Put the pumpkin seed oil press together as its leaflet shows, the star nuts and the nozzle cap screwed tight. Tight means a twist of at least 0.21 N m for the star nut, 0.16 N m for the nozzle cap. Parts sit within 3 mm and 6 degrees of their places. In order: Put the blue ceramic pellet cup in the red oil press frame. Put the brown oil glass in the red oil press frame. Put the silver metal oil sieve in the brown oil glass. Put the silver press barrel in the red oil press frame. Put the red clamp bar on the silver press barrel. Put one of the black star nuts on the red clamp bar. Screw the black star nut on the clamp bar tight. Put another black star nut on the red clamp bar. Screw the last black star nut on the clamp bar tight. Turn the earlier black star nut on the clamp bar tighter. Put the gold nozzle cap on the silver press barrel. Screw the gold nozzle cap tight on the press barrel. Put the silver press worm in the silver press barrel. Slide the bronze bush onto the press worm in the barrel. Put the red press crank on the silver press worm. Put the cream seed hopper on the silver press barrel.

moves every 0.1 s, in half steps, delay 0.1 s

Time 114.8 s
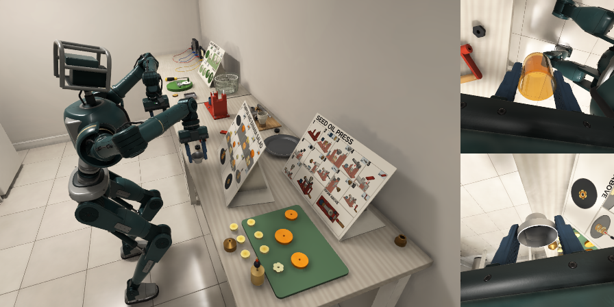C533 R460656481512593465594500533050e418603435 L409647546500600500406500467045e388594618

B493532500
B493532500
B494530500
B494529501
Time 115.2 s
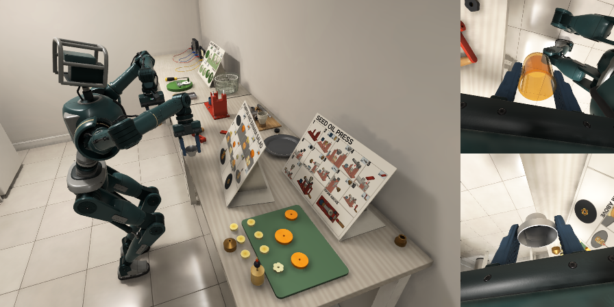C533 R452656494512593465594500533050e410603447 L401647559500600500406500467045e380594631

B494528501
B494527500
B494526500
B495525500
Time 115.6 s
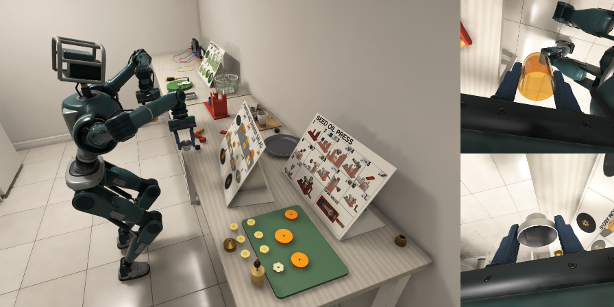C533 R445656505513593465594500533050e404603458 L395647570500600500406500467045e373594642

B495524500
B495523500
B495521501
B496520501
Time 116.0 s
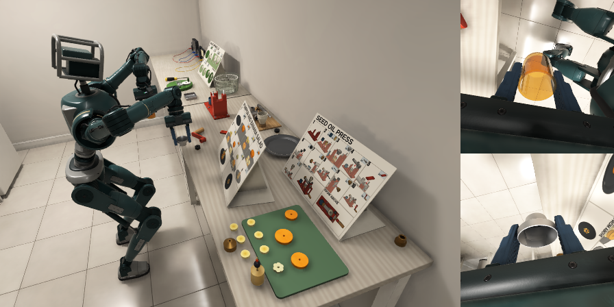C533 R439656514512593465594500533050e398603468 L389647579500600500406500467045e367594651

B497519500
B497517500
B496515500
B496514500
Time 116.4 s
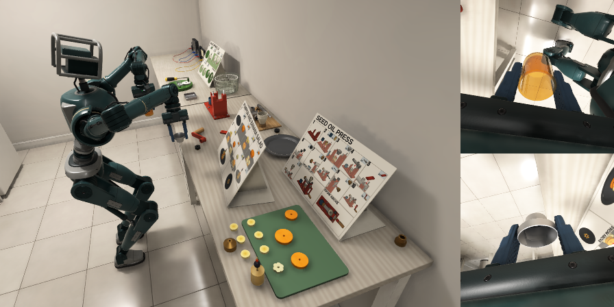C533 R435656522513593465594500533050e394603475 L385647587500600500406500467045e363594659

B497513500
B498512500
B498510500
B498509500
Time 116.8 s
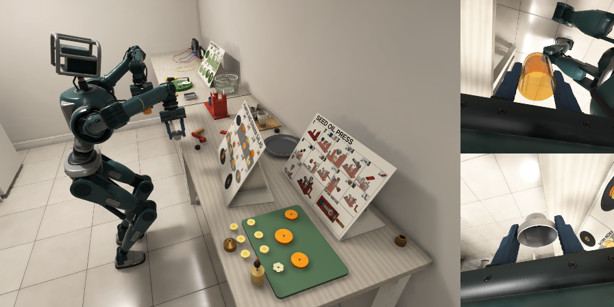C533 R432656527513593465594500533050e390603480 L381647592500600500406500467045e360594664

B499507500
B499506500
B499504500
hold
